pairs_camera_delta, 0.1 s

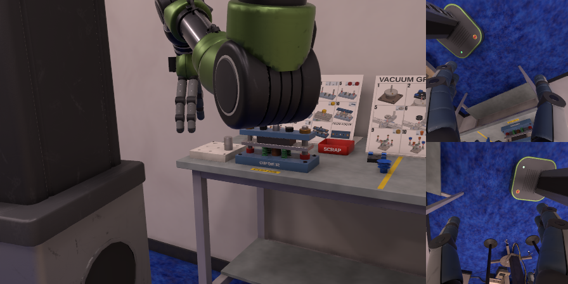R -41 -49 844, 5 97 22, -17 22 -96, 126, tips 0 -75 146, 12 74 147, -12 74 147. L -292 -43 867, 5 97 22, -35 -19 92, 126, tips 0 75 145, 12 -74 147, -12 -74 147. Base. Camera 387, -5 -97 -23

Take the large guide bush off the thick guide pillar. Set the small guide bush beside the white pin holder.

R: position x=+0 y=+0 z=-1 index index_x=+0 index_y=+0 index_z=+0 middle middle_x=+0 middle_y=+0 middle_z=+0 | L: position x=+0 y=+0 z=-1 | base forward=+5 left=+2 turn_left=-0.3
